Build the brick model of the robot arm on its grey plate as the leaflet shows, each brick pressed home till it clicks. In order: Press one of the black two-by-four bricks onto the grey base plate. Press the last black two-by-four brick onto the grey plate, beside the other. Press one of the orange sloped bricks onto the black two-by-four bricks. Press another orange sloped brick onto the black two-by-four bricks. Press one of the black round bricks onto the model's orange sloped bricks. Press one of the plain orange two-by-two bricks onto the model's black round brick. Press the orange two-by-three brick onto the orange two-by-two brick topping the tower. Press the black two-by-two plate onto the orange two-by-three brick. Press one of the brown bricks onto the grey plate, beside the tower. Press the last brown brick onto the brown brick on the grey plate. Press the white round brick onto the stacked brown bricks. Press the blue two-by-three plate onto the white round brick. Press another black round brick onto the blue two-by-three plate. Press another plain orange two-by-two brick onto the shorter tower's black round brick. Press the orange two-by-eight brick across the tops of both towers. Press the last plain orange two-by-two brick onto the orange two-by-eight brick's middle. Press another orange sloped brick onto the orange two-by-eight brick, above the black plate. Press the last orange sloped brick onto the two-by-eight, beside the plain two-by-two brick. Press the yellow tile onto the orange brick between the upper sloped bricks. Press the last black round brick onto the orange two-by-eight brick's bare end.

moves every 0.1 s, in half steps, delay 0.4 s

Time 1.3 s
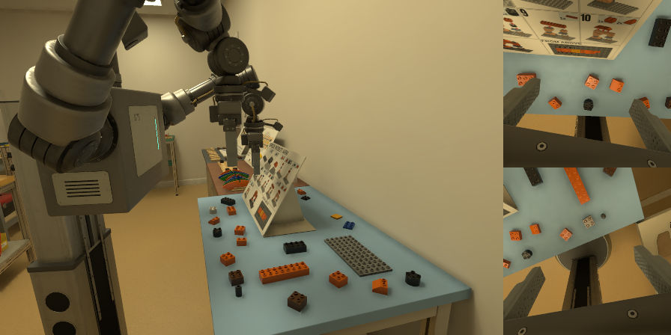C513 R489531401500600500505500400110e477440341 L502555473500600500506500400110e488469531

hold
R500496500 L500496500
R500486500e500488500 L500486500e500488500
R500474500e500472500 L500474500e500474500
R498460501e501460502 L500460500e500460500
R497452500e497454500 L498452501e497454500
R500442500e493450497 L500442500e496448501
R500448500e496454498 L499448498e497452500
R500456500e500458500 L499456498e500456500
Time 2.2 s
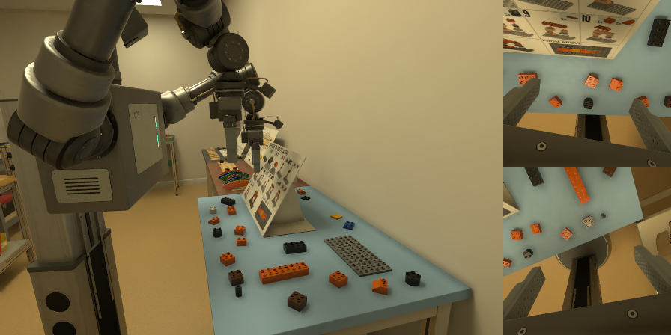C513 R489528401500600500505500400110e477438341 L502552473500600500506500400110e488467531

R500462500e503460500 L500460500e502460499
R500458500e500456500 L500458500e500458500
R500458500e501456502 L500458500e500458500
R499458498e500456500 L498458501e500458500
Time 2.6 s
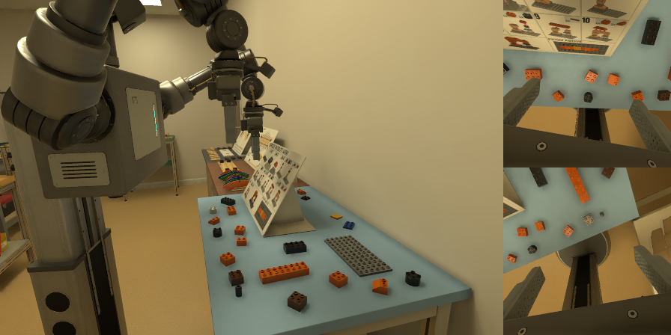C513 R489518401500600500506500400110e476428341 L502542473500600500506500400110e487457531

R499458498e503458500 L498458501e500458500
R500454500e500456500 L500454500e500454500
R500454500e500456500 L500454500e500454500
R500456500e500456500 L500456500e500456500
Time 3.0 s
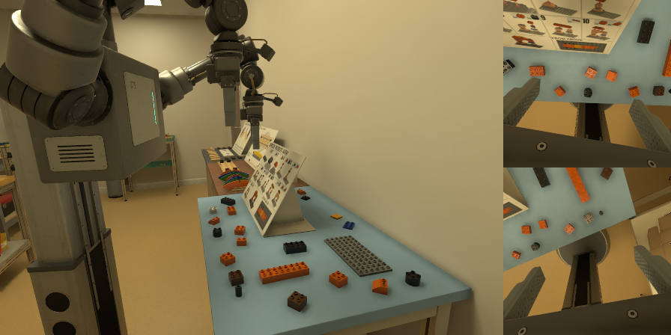C513 R489509401500600500505500400110e476420341 L502534473500600500506500400110e487448531

R500458500e501458502 L500458500e502458499
R498460501e501458502 L500460500e502458499
R500464500e504460502 L500464500e504462499
R500476500e507468503 L500476500e504470499
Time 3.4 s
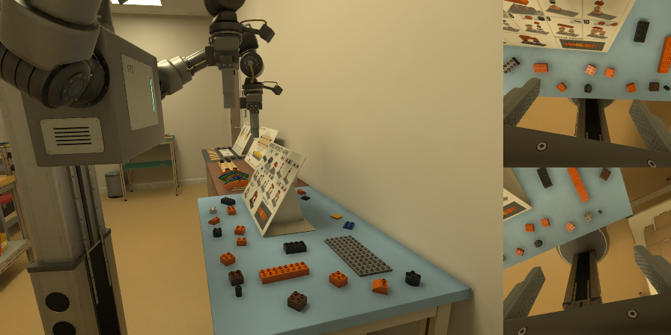C513 R489500401500600500506500400110e476411341 L502524473500600500506500400110e487439531

R500488500 L500488500
hold
hold
hold
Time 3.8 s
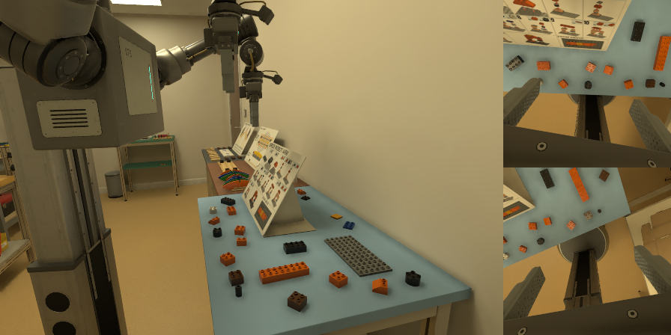C513 R489492401500600500505500400110e476402341 L502516474500600500506500400110e487431531

hold
hold
L488534518500482500460e498504514
L479570539500462500460e500524527
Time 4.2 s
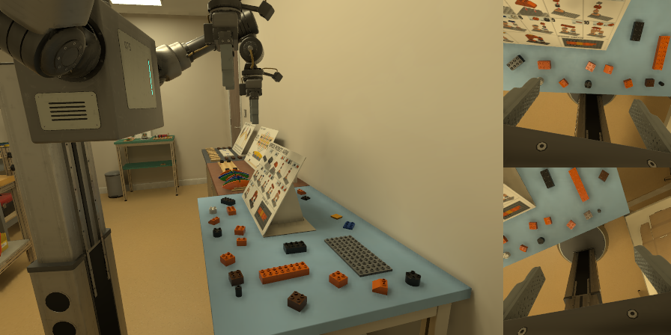C513 R489491401500600500506500400110e477400341 L502515474500600500506500400110e488429531

L469592556500444500460
L468594559500436500460
L468590559500432500470
L468584555500430500500
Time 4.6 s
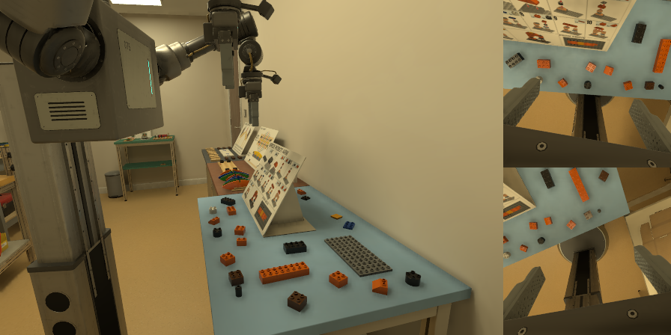C513 R489491401500600500505500400110e477400341 L500519475500600500513500401104e487429531

L470576551499430498500
L470574551500430500500e486558546
L470572551500430500500e482558544
L471570552500430500500e478564548
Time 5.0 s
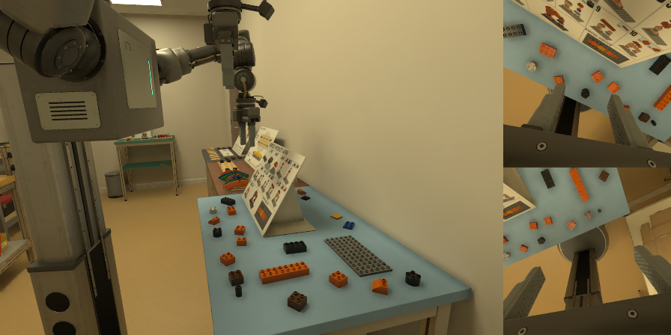C513 R489491401500600500506500400110e477400341 L494538487500600500555500416052e488441540

L471566555500430500500e470566551
L472562557500432500500
L471564555500430500500
L470562558502432499500
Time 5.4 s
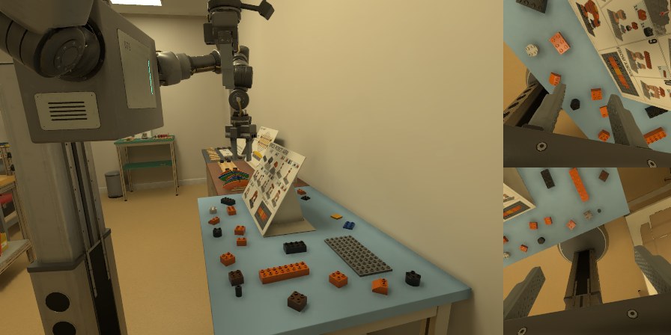C513 R489491401500600500505500400110e477400341 L488553497500600500588500452052e486454550

L470562561502432499500
L470562568499430498500
L469564574499430498500
L468564579500432500500
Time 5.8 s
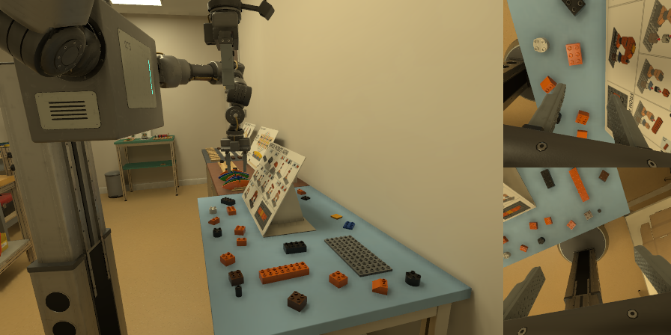C513 R489491401500600500506500400110e477400341 L482566509499600500600501500052e478467561

L467564582500436500500
L471560580500442500500
L477548565502456499500
L485532545502472499500
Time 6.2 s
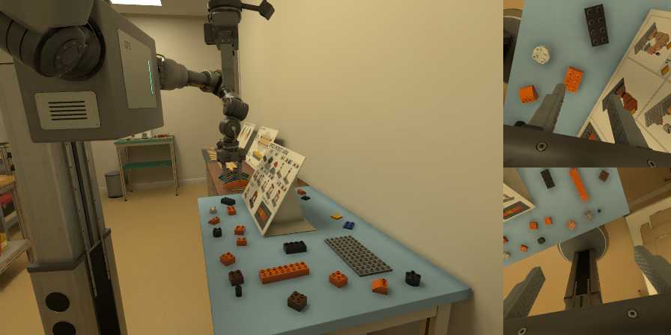C513 R489491401500600500505500400110e477400341 L477577520500600500591500541052e465476572

L493518522499486498500
L496510512
L500504503500498500500
hold
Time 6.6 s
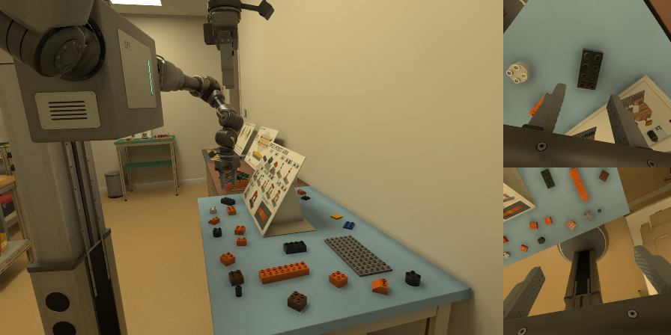C513 R489491401500600500505500400110e477400341 L471590537500600500566500575052e450482580

hold
hold
L497522500
L495546496500502500500e503534493
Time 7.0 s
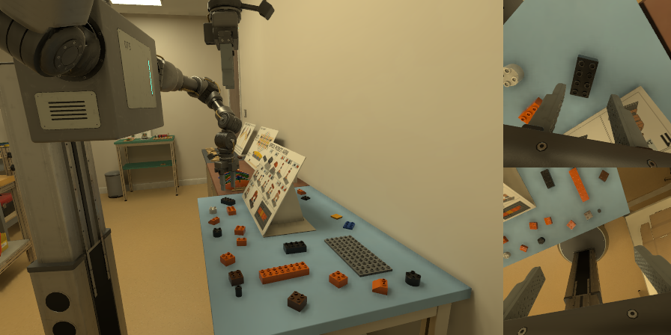C513 R489491401500600500505500400110e477400341 L470592539500600500563500578052e447483581

L494562495
L495558496
L498544497
L499530498
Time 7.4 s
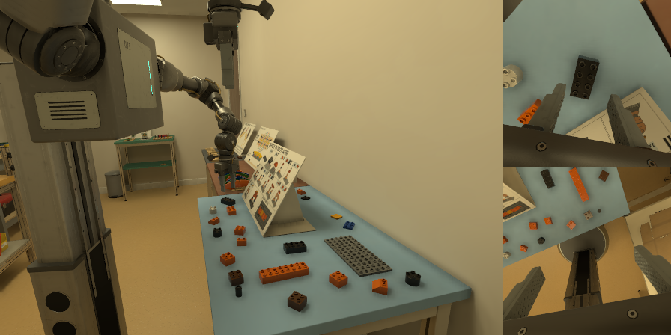C513 R489491401500600500505500400110e477400341 L470595539500600500563500578052e447484581

L499518498
L500510500
hold
hold
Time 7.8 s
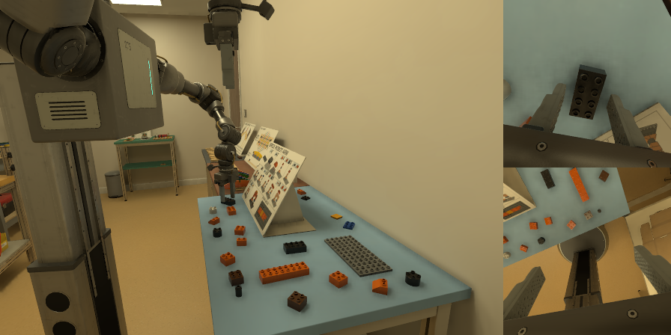C513 R489491401500600500505500400110e477400341 L469606538500600500563500577052e449491579

hold
L500498500500500500468
hold
hold
hold
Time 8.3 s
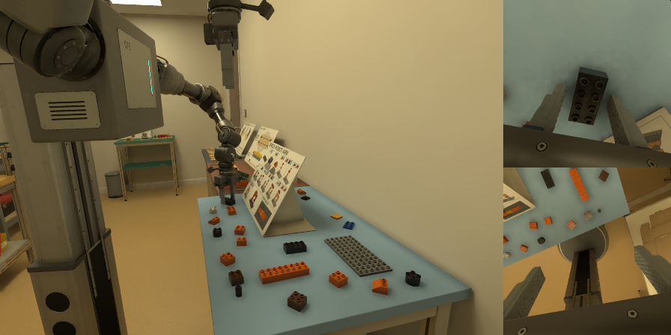C513 R489491401500600500505500400110e477400341 L469608538500600500563500577052e449493578

hold
hold
hold
hold
